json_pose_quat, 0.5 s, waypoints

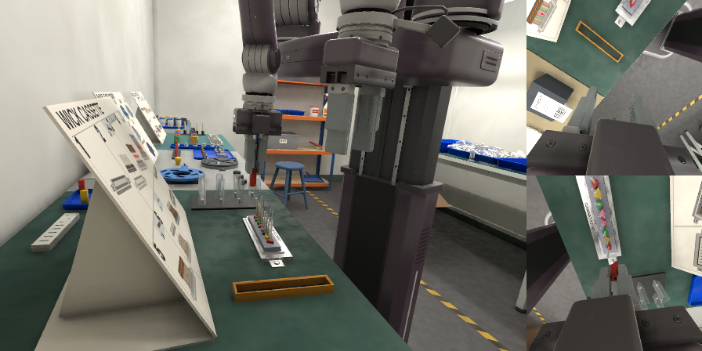R 226 -86 135, 0 0 -100, 93 -37 1, 13. L 267 192 232, 0 0 -100, -100 -8 0, 50. Base. Camera 607 459 284, -58 -78 -24, -81 58 6
{"right": {"position": [0.226, -0.086, 0.135], "rotation": [0.003, 0.828, 0.560, 0.001], "gripper": 0.013}, "left": {"position": [0.267, 0.192, 0.232], "rotation": [0.001, -0.736, 0.677, 0.000], "gripper": 0.050}, "base": [0.000, 0.000, 0.000]}

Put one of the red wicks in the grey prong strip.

{"right": {"position": [0.221, -0.072, 0.132], "rotation": [-0.001, 0.831, 0.556, -0.001], "gripper": 0.010}}
